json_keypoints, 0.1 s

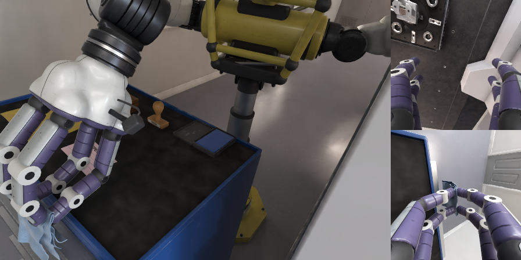R 1075 -104 78, 59 -15 -80, 77 -19 61, 0, tips 29 -13 233, 29 13 232, -29 13 232, -29 -12 232. L 517 867 134, 0 0 -100, 0 -100 0, 202, tips 29 117 235, 29 -117 234, -29 -117 234, -29 117 234. Camera 1250 206 417, -79 -29 -54, -40 91 10
{"right": {"points": [1004.6, -85.9, 173.1, 1067.2, -101.7, 71.4, 1082.9, -105.5, 83.7], "thumb": [29.5, -13.1, 232.5], "index": [29.5, 12.9, 231.8], "middle": [-29.5, 13.0, 232.3], "ring": [-29.5, -12.4, 231.5]}, "left": {"points": [517.1, 867.5, 253.6, 517.1, 756.6, 133.6, 517.1, 978.3, 133.6], "thumb": [29.5, 116.9, 234.5], "index": [29.5, -116.9, 234.5], "middle": [-29.5, -116.9, 234.5], "ring": [-29.5, 116.9, 234.5]}}

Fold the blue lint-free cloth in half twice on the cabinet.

{"right": {"points": [1004.8, -86.0, 172.8, 1067.4, -101.9, 71.2, 1082.9, -105.6, 83.3], "thumb": [29.4, 7.6, 222.5], "index": [29.5, -16.4, 217.4], "middle": [-29.5, -16.6, 217.6], "ring": [-29.5, 16.0, 217.5]}, "left": {"points": [517.1, 867.5, 253.6, 517.1, 756.7, 133.6, 517.1, 978.4, 133.7]}}
